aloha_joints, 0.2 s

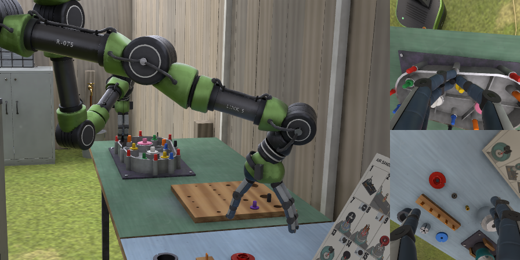R joints 3 72 4 11 -114 18, 706 -236 134, 0 -1 -100, 94 -34 0, 126, tips 0 -75 146, 12 74 147, -12 74 147. L joints 72 6 118 -20 -95 -149, 180 629 115, 3 -10 -99, -35 93 -11, 0, tips 0 9 145, 12 -6 146, -12 -8 147. Torso joints 655. Base. Camera 668 -1392 567, -10 97 -20, 99 11 3
[1.264, 0.101, 2.054, -0.357, -1.666, -2.600, 0.00, 0.000, 0.009, 0.145, 0.012, -0.006, 0.146, -0.012, -0.008, 0.147, 0.056, 1.262, 0.061, 0.198, -1.992, 0.310, 1.00, 0.000, -0.075, 0.146, 0.012, 0.074, 0.147, -0.012, 0.074, 0.147, 0.655, 0.000, 0.000, 0.000]

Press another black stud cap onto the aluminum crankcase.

[1.268, 0.103, 2.044, -0.350, -1.660, -2.598, 0.00, 0.000, 0.006, 0.144, 0.012, -0.006, 0.147, -0.012, -0.003, 0.145, 0.056, 1.262, 0.061, 0.198, -1.992, 0.310, 1.00, 0.000, -0.075, 0.146, 0.012, 0.074, 0.147, -0.012, 0.074, 0.147, 0.655, 0.000, 0.000, 0.000]
